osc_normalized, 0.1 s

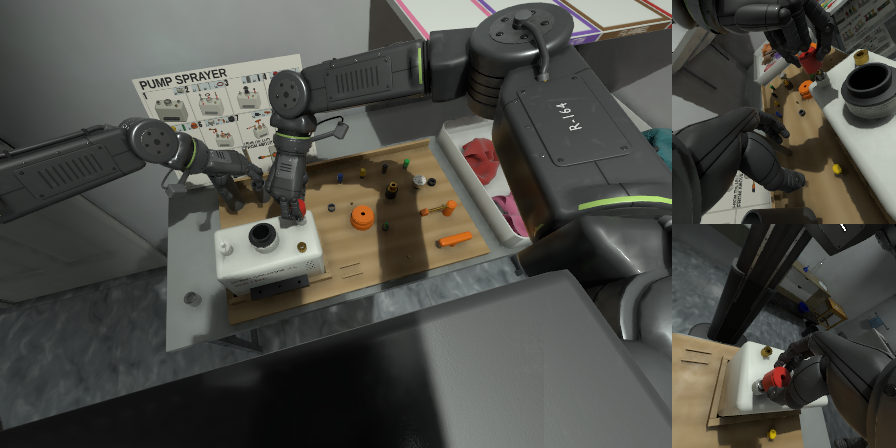R 418 -19 223, 0 0 -100, -86 50 0, 22, tips 13 21 104, 21 55 105, 5 56 105, -9 35 47, -18 35 43. L 511 88 192, 0 0 -100, -18 98 0, 49, tips 12 -8 104, 20 -69 105, 5 -70 105, -8 -34 55, -18 -33 50. Base. Head -15 61. Camera 117 -16 681, 46 -13 -88, -26 -97 0

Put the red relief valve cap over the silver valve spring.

[0.002, -0.001, -0.006, 0.000, 0.000, 0.000, 0.81, 0.000, 0.000, 0.000, 0.000, 0.000, 0.000, 0.000, 0.000, 0.000, 0.000, 0.000, 0.000, 0.000, 0.000, 0.000, 0.000, 0.000, 0.000, 0.000, 0.000, 0.000, -0.22, 0.000, 0.000, 0.000, 0.000, 0.000, 0.000, 0.000, 0.000, 0.000, 0.000, 0.000, 0.000, 0.000, 0.000, 0.000, 0.000, 0.000, 0.000, 0.000, 0.000]
